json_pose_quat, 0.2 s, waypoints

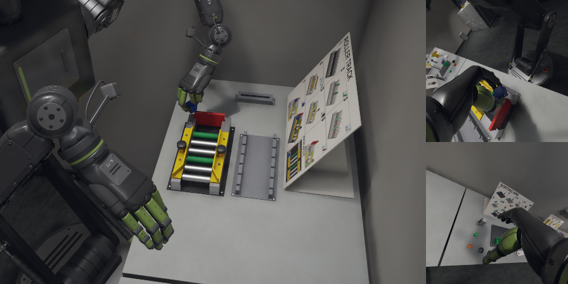R 487 -228 373, 0 0 -100, 100 0 0, 96, tips 15 -12 123, 21 106 124, 4 106 125, -13 107 122, -28 104 102. L 252 355 99, 0 0 -100, 26 96 0, 24, tips 15 -26 124, 24 -65 125, 7 -65 125, -10 -43 56, -22 -42 50. Base. Camera 807 -580 991, -33 64 -70, 88 47 1
{"right": {"position": [0.487, -0.228, 0.373], "rotation": [0.000, -0.707, -0.707, 0.001], "gripper": 0.096, "thumb": [0.015, -0.012, 0.123], "index": [0.021, 0.106, 0.124], "middle": [0.004, 0.106, 0.125], "ring": [-0.013, 0.107, 0.122], "little": [-0.028, 0.104, 0.102]}, "left": {"position": [0.252, 0.355, 0.099], "rotation": [0.001, -0.132, -0.991, 0.002], "gripper": 0.024, "thumb": [0.015, -0.026, 0.124], "index": [0.024, -0.065, 0.125], "middle": [0.007, -0.065, 0.125], "ring": [-0.010, -0.043, 0.056], "little": [-0.022, -0.042, 0.050]}, "base": [0.000, 0.000, 0.000]}

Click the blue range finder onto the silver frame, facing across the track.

{"right": {"rotation": [0.000, -0.707, -0.707, 0.000]}, "left": {"position": [0.256, 0.345, 0.099], "rotation": [0.001, -0.324, -0.946, 0.002], "gripper": 0.009, "thumb": [0.016, -0.038, 0.122], "index": [0.023, -0.059, 0.123], "middle": [0.006, -0.060, 0.123], "little": [-0.021, -0.041, 0.051]}}
